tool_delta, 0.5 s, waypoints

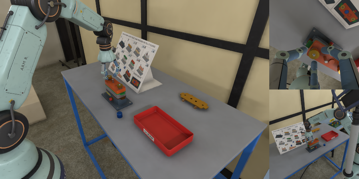R -160 435 849, 0 100 0, 64 0 -76, 42, tips 0 -29 147, 25 14 146, -25 14 146. Base. Camera 568, -2 53 85, 100 4 0

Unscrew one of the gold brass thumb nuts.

R500500505500501599477t500514500i490494500m510494500 B500500500
